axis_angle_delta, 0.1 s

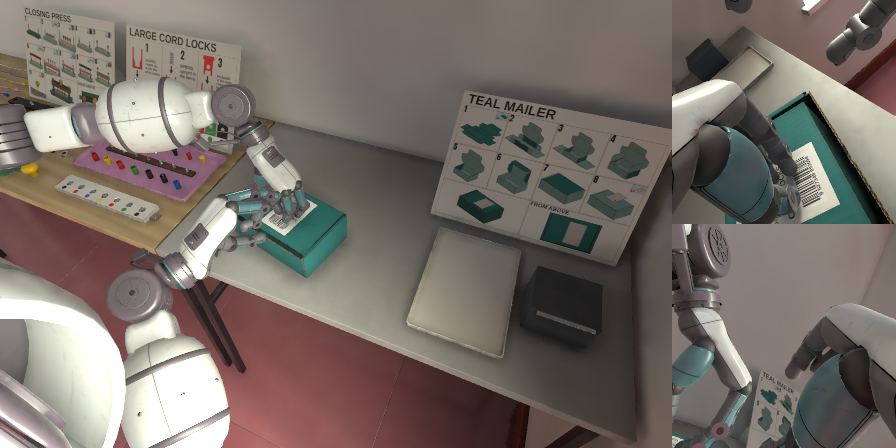R 513 -55 994, 80 -34 -50, 45 -22 87, 50, tips 21 10 153, 21 105 155, 9 55 93. L 619 -20 893, 0 0 -100, 22 98 0, 10, tips 21 -41 153, 30 -72 155, 5 -72 154. Base. Camera 109 -414 1548, 59 30 -74, 42 -90 -3

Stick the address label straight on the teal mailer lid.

right position: 0.0 0.0 -0.1; rotation: -0.28 0.73 -0.62 0.1; gripper: 5.0; thumb: 0.0 0.0 0.0; index: 0.0 0.0 0.0; middle: 0.0 0.0 0.0
left position: -2.1 0.5 -0.5; rotation: -0.36 0.93 0.07 0.6; gripper: 0.0; thumb: 0.2 -1.3 -0.3; index: 0.0 0.8 -0.3; middle: 0.1 0.4 -0.2
base: 0.0 0.0 0.0
